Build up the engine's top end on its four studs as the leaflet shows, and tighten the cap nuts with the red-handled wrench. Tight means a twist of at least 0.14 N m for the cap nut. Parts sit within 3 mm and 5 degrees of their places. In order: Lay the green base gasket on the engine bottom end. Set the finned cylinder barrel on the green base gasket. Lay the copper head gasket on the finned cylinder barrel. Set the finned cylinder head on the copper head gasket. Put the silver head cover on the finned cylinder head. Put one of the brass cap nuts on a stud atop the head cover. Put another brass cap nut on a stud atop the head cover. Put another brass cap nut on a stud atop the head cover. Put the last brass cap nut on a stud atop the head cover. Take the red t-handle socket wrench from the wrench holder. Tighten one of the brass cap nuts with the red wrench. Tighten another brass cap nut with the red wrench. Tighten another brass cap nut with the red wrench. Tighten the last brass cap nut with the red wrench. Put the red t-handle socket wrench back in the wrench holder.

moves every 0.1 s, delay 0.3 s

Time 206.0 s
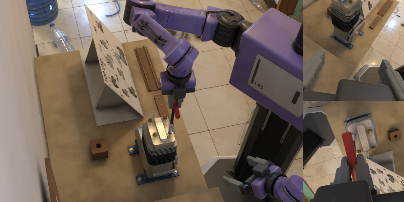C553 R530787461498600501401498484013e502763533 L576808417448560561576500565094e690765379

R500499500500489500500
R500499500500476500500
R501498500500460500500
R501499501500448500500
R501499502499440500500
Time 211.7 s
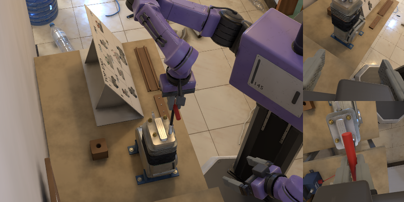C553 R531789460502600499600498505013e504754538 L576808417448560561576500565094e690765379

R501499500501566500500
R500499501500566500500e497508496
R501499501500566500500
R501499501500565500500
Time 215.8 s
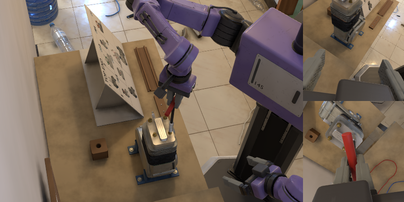C553 R531787460502600499597498476013e505752538 L576808417448560561576500565094e690765379

R499500499500436500500
R500499499500435500500
R500499499500435500500
R501499499500435500500
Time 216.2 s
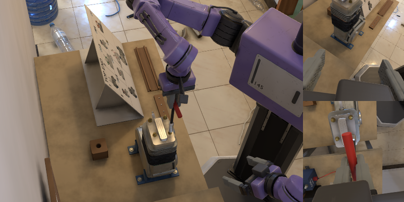C553 R531787460502600501587498549013e505751538 L576808417448560561576500565094e690765379

R501500499500435500500
R501499499500435500500e501498500
R502499499500435500500
R502499499500437500500
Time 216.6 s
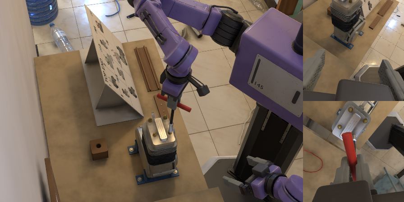C553 R531787461501600502529498596013e506749539 L576808417448560561576500565094e690765379

R501499500500445500500
R501499500500457500500
R501500501501473500500
R501500500
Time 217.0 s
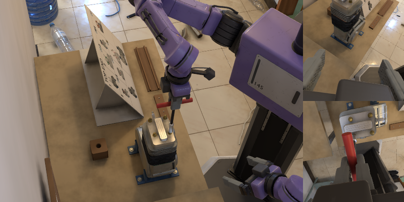C553 R530787461500600502456498590013e506748539 L576808417448560561576500565094e690765379

R500502500
R500503500
R500504500
R501505501
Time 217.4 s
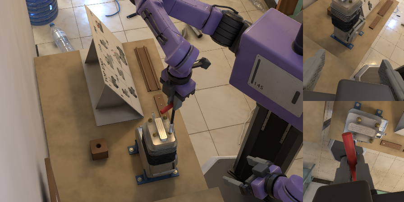C553 R530787461499600503431497572013e506747539 L576808417448560561576500565094e690765379

hold
hold
hold
hold
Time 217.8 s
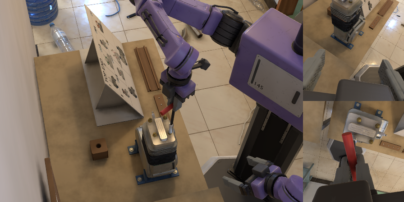C553 R530788461499600503431497572013e506748539 L576808417448560561576500565094e690765379

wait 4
R500500501500511499500
R500500501500523499500
R500500502500539499500
R500500502500550500500
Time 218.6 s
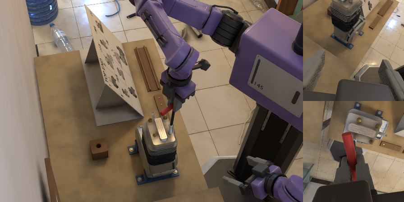C553 R530789461499600502432497574013e506748539 L576808417448560561576500565094e690765379

R500500502501558500500e497506499
R500501501501561500500
R499501501500561500500
R499500501500561500500
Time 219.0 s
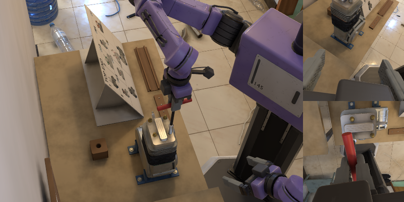C553 R531789461500600502478498598013e506749539 L576808417448560561576500565094e690765379

R499500501500561500500
R500500501500562500500
R499500501501562501500
R499500501501561501500e498506498
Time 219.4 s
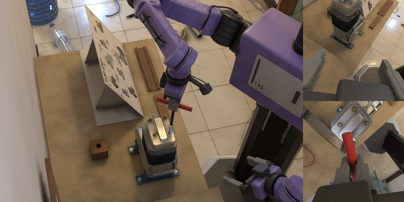C553 R531789461502600502548497588013e505751539 L576808417448560561576500565094e690765379

R499500501501561501500
R500500501501561501500
R500499501501562501500
R501499501501562500500
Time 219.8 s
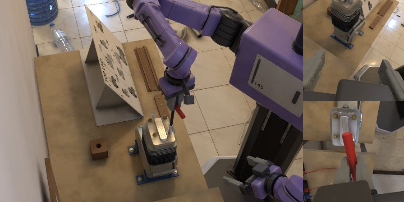C553 R531789460503600500594497535013e505753539 L577808417448560561576500565094e690765379

R501499501501561500500
R501499501501561500500
R502499501501561500500
R502499501501560500500e497507496
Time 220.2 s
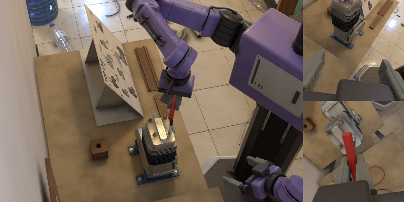C553 R531789460502600499593497464013e504754538 L576808417448560561576500565094e690765379

R502499500500553500500
R502499500500542500500
R501499500500527500500
hold
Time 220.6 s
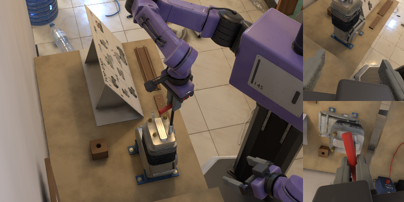C553 R530789460501600498549498413013e503756537 L576808417448560561576500565094e690765379

hold
hold
hold
hold
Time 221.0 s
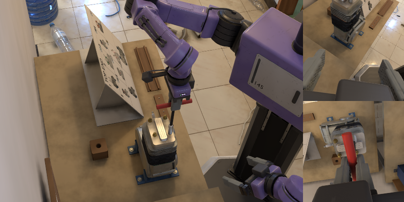C553 R530789460500600498528498404013e503757537 L576808417448560561576500565094e690765379

R501500501500507500500
R501500501500514500500
R501500500500520500500
R501500500501522500500
R500499499501522500500
R500500500501522500500
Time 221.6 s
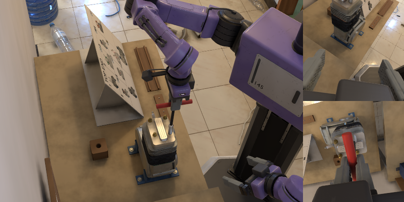C553 R530789460500600497518497402013e503757537 L576808417448560561576500565094e690765379

R500500500500522500500
R500500501500521500500
R500500501500515500500
hold
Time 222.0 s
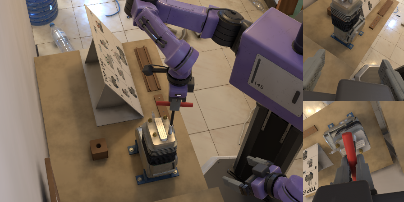C553 R530789459499600498493498400013e503758536 L576808417448560561576500565094e690765379

hold
hold
hold
R500500500500508500500
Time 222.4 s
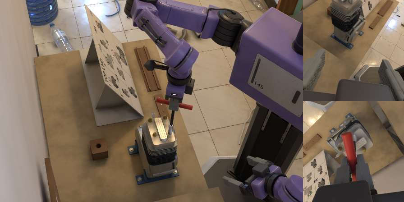C553 R530789460499600498477498403013e503758536 L576808417448560561576500565094e690765379

R500500500500515500500
R500500500500521500500
R500500500500522500500
R501500500501522500500
R501500500501522500500
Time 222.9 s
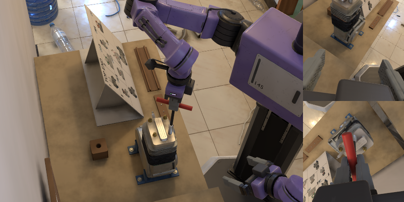C553 R530789460499600498470498405013e503758536 L576808417448560561576500565094e690765379

R501500500501523500500
R501500500500522500500
R500500500500515500500
R500500501500508500500
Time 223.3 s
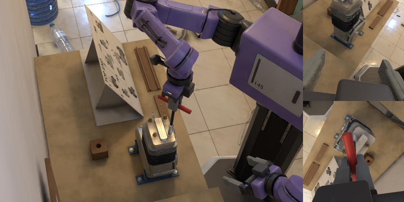C553 R530789460498600499444498417013e503759535 L576808417448560561576500565094e690765379

hold
hold
hold
R500500500500507500500
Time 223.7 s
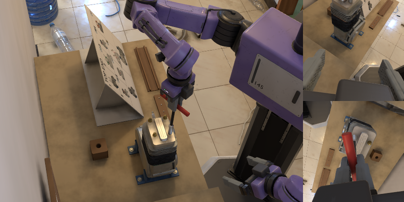C553 R530789460498600499431498428013e503760535 L576808417448560561576500565094e690765379

R500500500500515500500e499505498
R500500500500520500500
R501500500500522500500
R500500501500523500500
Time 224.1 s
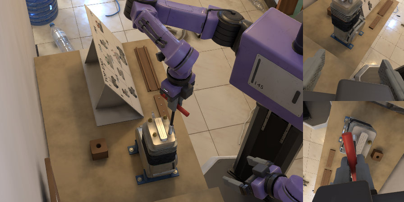C553 R530789460498600499426498433013e502760535 L576808417448560561576500565094e690765379

R500500501500523500500
R500500501500523500500
R500500501501521500500
R501500501501515500500
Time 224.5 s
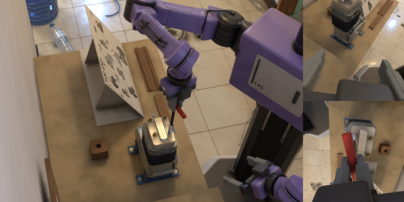C553 R530789460498600499413498451013e502761535 L576808417448560561576500565094e690765379

hold
hold
R500500501
hold
